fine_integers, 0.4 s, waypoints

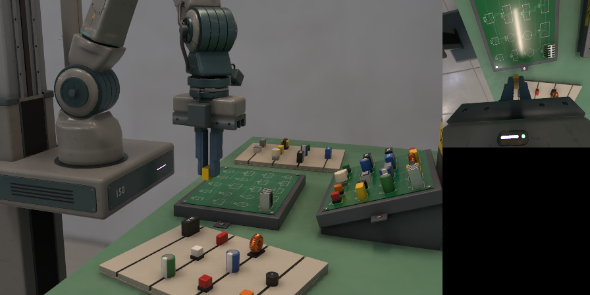R 422 -199 98, 0 -1 -100, 100 -10 0, 11. Camera 699 -937 327, -32 92 -24, 94 33 1
42238,-19893,9752,23223,21098,-79,1071

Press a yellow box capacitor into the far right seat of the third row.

42724,-16367,8518,22255,22162,-90,35
